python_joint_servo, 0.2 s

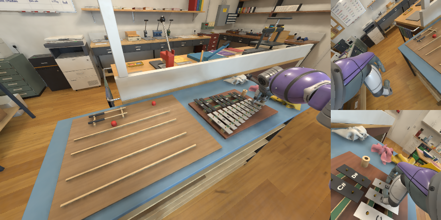R joints 93 80 -72 53 57 -62 74, 420 -759 35, 8 0 -100, 2 -100 1, 10, tips 18 29 107, 18 63 108, 7 45 63, -10 43 56. L joints 146 97 -83 114 90 -87 16, 400 436 263, 0 0 -100, -100 1 0, 16, tips 17 -25 107, 18 -69 108, 6 -44 74, -10 -41 66. Torso joints 398. Base. Head -26 40. Camera 173 -37 427, 69 -34 -64, -44 -90 0
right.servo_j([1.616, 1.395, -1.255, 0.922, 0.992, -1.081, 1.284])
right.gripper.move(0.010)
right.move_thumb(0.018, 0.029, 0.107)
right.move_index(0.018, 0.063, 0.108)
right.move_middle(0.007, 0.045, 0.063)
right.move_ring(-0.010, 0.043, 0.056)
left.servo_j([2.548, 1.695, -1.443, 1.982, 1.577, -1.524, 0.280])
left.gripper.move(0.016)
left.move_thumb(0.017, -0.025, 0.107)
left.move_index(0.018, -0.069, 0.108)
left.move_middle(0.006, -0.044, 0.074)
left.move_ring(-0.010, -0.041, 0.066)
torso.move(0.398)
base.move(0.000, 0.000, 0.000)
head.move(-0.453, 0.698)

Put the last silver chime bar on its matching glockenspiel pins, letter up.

right.servo_j([1.618, 1.397, -1.254, 0.929, 0.991, -1.085, 1.286])
right.gripper.move(0.009)
right.move_ring(-0.010, 0.044, 0.055)
left.move_thumb(0.017, -0.026, 0.107)
